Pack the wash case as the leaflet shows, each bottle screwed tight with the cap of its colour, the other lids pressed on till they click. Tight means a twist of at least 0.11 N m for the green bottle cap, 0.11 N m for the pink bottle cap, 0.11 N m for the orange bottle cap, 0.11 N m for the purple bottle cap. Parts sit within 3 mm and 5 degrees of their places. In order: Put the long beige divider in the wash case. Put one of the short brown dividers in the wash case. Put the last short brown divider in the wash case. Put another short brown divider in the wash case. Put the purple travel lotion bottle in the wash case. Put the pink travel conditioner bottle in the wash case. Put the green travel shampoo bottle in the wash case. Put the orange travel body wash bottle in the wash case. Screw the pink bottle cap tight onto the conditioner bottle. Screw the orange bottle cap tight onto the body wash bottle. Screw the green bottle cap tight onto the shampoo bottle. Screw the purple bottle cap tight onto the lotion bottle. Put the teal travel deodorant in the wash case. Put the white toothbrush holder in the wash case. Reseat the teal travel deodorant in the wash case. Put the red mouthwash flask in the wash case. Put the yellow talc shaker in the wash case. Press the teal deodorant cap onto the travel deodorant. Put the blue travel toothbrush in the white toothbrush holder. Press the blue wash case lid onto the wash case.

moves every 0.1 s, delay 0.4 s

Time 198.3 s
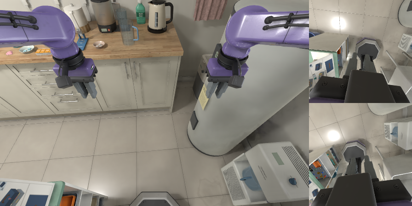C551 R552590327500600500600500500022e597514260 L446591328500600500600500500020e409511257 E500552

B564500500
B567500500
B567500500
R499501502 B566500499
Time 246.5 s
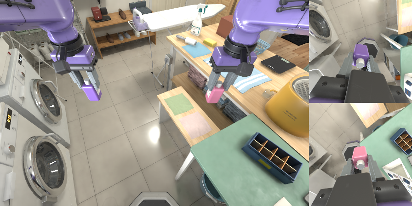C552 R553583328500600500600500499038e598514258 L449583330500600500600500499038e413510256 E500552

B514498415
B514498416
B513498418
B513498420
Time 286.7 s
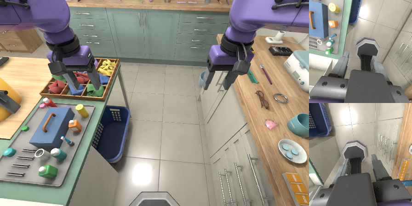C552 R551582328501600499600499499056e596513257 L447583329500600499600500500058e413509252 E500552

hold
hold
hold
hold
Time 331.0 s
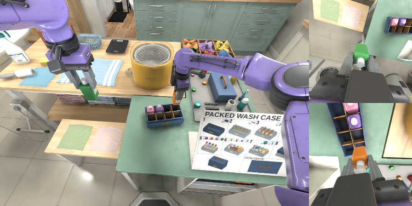C552 R532637366500600500486500599038e581557302 L446582330500600500600500500038e413509255 E500552

hold
R501500499
R501502499
R502503499
R502505499
R502506499
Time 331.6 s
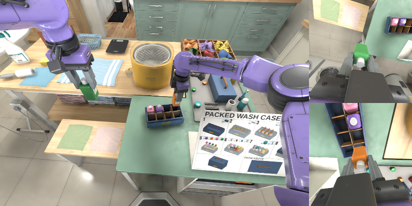C552 R532639366500600500486500599038e581558303 L446582330500600500600500500038e413509255 E500552

R501507499
R501506499
R501506499
R500506500
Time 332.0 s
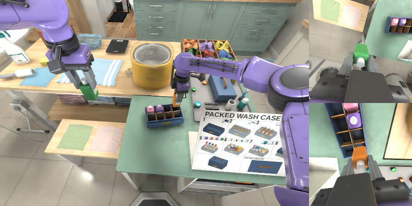C552 R533640366500600500486500599038e582558303 L446582330500600500600500500038e413509255 E500552

R500507500
R500507500
R500507499
R499506499
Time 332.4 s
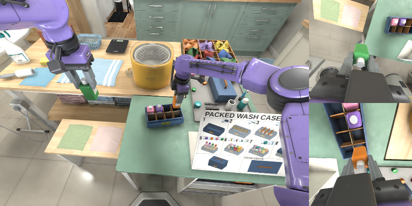C552 R533642365500600500486500599038e582559303 L446582330500600500600500500038e413509255 E500552

R499506499
R500506500
R500506500
R500506501
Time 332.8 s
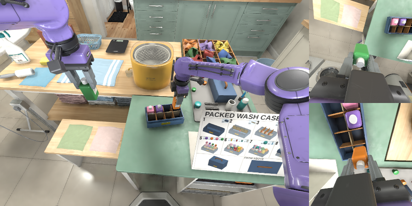C552 R533645365500600500486500599038e581560303 L446582330500600500600500500038e413509255 E500552

R500506500
R500506500
R500507500
R500507500
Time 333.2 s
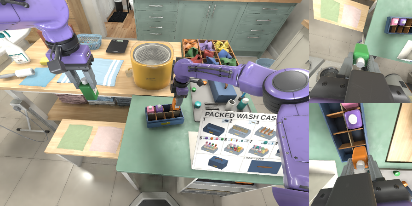C552 R533647365500600500486500599038e581561304 L446582330500600500600500500038e413509255 E500552

R500507500
R500506500
R500506500
R500506499
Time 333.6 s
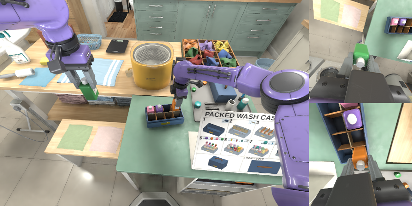C552 R533650366500600500486500599038e580562304 L446582330500600500600500500038e413509255 E500552

R500506499
R500507499
R501507499e500507502
R501507499e501507501
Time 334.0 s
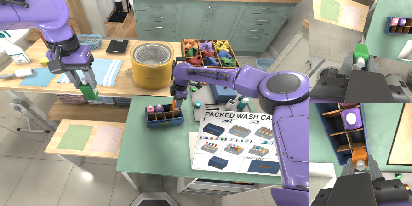C552 R533652366500600500486500599038e580564304 L446582330500600500600500500038e413509255 E500552

R501507500
R500507500
R499506500
R500506499
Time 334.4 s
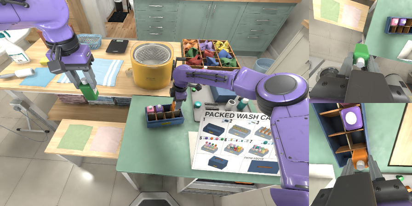C552 R533655365500600500486500599038e579565305 L446583330500600500600500500038e413509255 E500552

R500506499
R501506500
R501505500
R501504501
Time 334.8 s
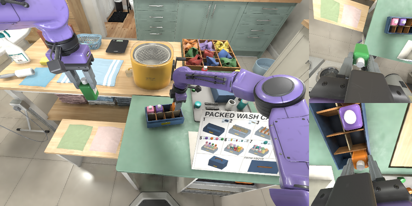C552 R533657365500600500486500599038e579567305 L446582330500600500600500500038e413509255 E500552

R500499500
hold
hold
hold
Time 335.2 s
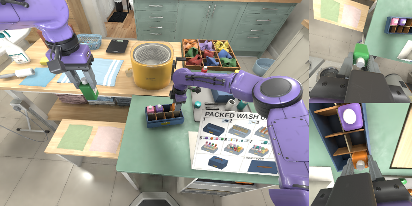C552 R533659366500600500486500599038e579568305 L446582330500600500600500500038e413509255 E500552

hold
hold
R501500500500500500518
hold
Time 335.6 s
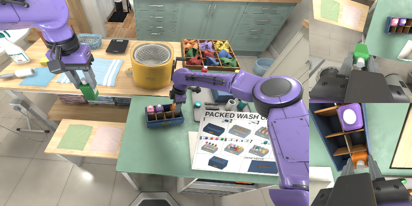C552 R533659365500600500486500599038e579568305 L446582330500600500600500500038e413509255 E500552

hold
hold
hold
hold
R500493500 Le499495502
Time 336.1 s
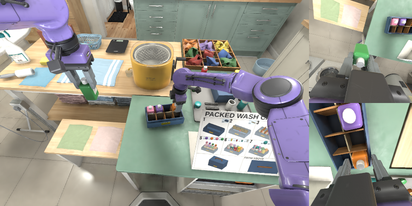C552 R533659365500600500486500599056e579568305 L446582330500600500600500500038e413509255 E500552

R500484500
R499471501
R499462500
R499453499500501499500
R500450498500503499500
R501452497500509500500e507475493
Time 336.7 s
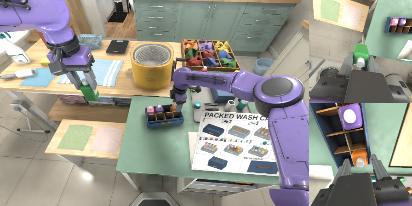C552 R533657365500600500486500599056e579568305 L446584330500600500600500500038e413509255 E500552

R502456497500515500500
R503461496499519500500
R502463496499521500500
R502464495499522500500
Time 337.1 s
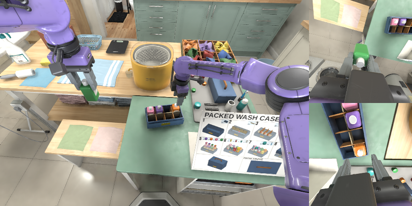C552 R533642365501600501488499599056e581559303 L446584330500600500600500500038e413509255 E500552

R501464495500522500500
R500463494500521500500
R500464494500521500500e500480491
R501463495499521500500e500481491
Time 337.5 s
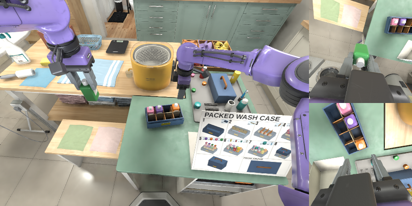C552 R534628364500600501510499599056e582550300 L446584330500600500600500500038e413509255 E500552

R502463496499521500500e499481490
R503462496499521500500e498480489
R503463495500521500500e497480488
R504465492500521500500e499480487
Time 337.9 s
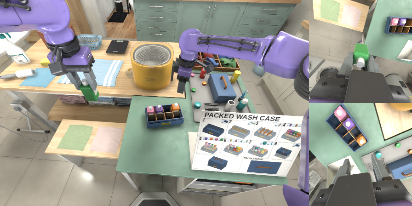C552 R534615362500600501535499594056e583542297 L446584330500600500600500500038e413509255 E500552

R505469489500522500500e501480486
R508475483500521500500e506480483
R512481479500521500500e511481480
R514485475499521500500e514481478
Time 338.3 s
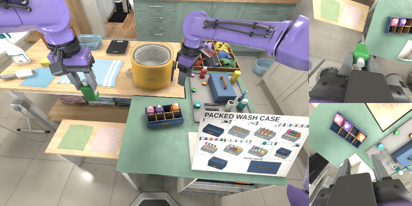C552 R535602361500600501558499581056e582535293 L446584330500600500600500500038e413509255 E500552

R515487474499522500500e515482477
R514488473499521500500e514483476
R515489473499521500500e514484475
R515489472499521500500e513485474
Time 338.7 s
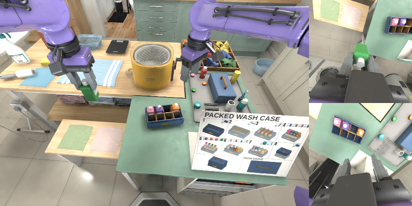C552 R538594355500600501577499564056e584528287 L446584330500600500600500500038e413509255 E500552

R515489472500521500500e513485473
R515489471500521499500e512486472
R515489472500521499500
R514489473499520500500
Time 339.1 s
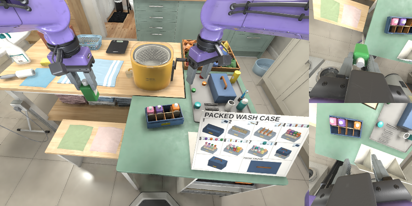C552 R543590346500600500591500542056e589522279 L446584330500600500600500500038e413509255 E500552

R513490475499518500500
R511492480499515500500
R509494485499511500500
R505497492499507500500
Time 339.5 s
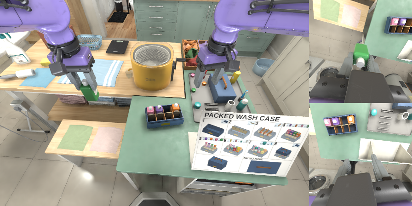C552 R548586335500600501599499515056e595516267 L446584330500600500600500500038e413509255 E500552

hold
hold
R500500500
hold
